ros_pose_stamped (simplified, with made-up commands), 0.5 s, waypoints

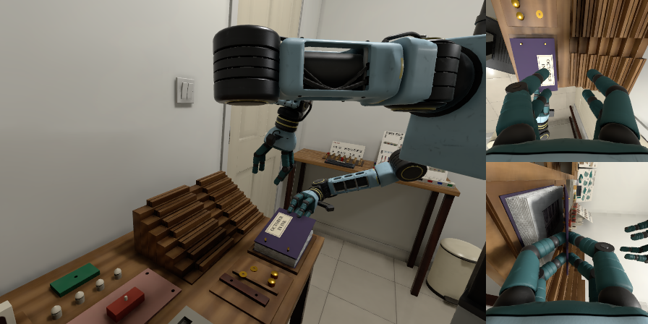R 373 111 73, -27 95 -15, -7 14 99, 0, tips 18 -6 130, 19 6 131, -19 6 130, -19 -6 130. L 377 245 241, 19 9 -98, 89 42 21, 55, tips 18 37 136, 19 -34 136, -19 -34 135, -19 34 135. Base. Camera -101 684 454, 78 -56 -28, -56 -83 8
right_pose: {position: {x: 0.3730, y: 0.1113, z: 0.0733}, orientation: {x: 0.119, y: -0.750, z: -0.645, w: 0.081}}
right_gripper: {position: 0.0000}
right_thumb: {thumb_x: 0.0184, thumb_y: -0.0059, thumb_z: 0.1300}
right_index: {index_x: 0.0186, index_y: 0.0060, index_z: 0.1306}
right_middle: {middle_x: -0.0186, middle_y: 0.0060, middle_z: 0.1302}
right_ring: {ring_x: -0.0186, ring_y: -0.0059, ring_z: 0.1302}
left_pose: {position: {x: 0.3772, y: 0.2445, z: 0.2408}, orientation: {x: 0.533, y: 0.840, z: 0.087, w: 0.057}}
left_gripper: {position: 0.0552}
left_thumb: {thumb_x: 0.0181, thumb_y: 0.0375, thumb_z: 0.1355}
left_index: {index_x: 0.0186, index_y: -0.0340, index_z: 0.1355}
left_middle: {middle_x: -0.0186, middle_y: -0.0337, middle_z: 0.1350}
left_ring: {ring_x: -0.0186, ring_y: 0.0339, ring_z: 0.1352}
base: {forward: 0.0000, left: 0.0000, turn_left: 0.000}

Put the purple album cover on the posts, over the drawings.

right_pose: {position: {x: 0.3729, y: 0.1112, z: 0.0734}, orientation: {x: 0.119, y: -0.750, z: -0.646, w: 0.081}}
right_thumb: {thumb_x: 0.0185, thumb_y: 0.0244, thumb_z: 0.1088}
right_index: {index_x: 0.0186, index_y: -0.0362, index_z: 0.0920}
right_middle: {middle_x: -0.0186, middle_y: -0.0359, middle_z: 0.0927}
right_ring: {ring_x: -0.0186, ring_y: 0.0341, ring_z: 0.0942}
left_pose: {position: {x: 0.3771, y: 0.2444, z: 0.2407}, orientation: {x: 0.533, y: 0.840, z: 0.087, w: 0.057}}
left_gripper: {position: 0.1117}
left_thumb: {thumb_x: 0.0181, thumb_y: 0.0945, thumb_z: 0.1121}
left_index: {index_x: 0.0186, index_y: -0.0940, index_z: 0.1126}
left_middle: {middle_x: -0.0186, middle_y: -0.0948, middle_z: 0.1122}
left_ring: {ring_x: -0.0186, ring_y: 0.0947, ring_z: 0.1123}
